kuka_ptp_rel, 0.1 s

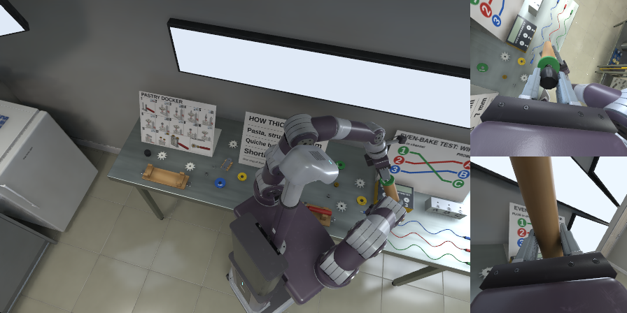R joints -8 25 73 93 0 -114 152, 478 -129 247, 96 14 22, 3 -89 46, 44. L joints -23 8 -4 112 28 42 154, 420 -40 419, 26 -45 -86, -57 -79 24, 34. Torso joints 830. Base. Camera -329 -184 1474, 27 43 -86, 83 -56 -2

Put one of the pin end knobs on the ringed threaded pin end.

R: GRIP(33.3)
L: PTP_REL {A1 -0.22, A2 0.67, A3 0.18, A4 -0.38, A5 0.14, A6 -0.50, A7 -0.05}
L: GRIP(24.1)
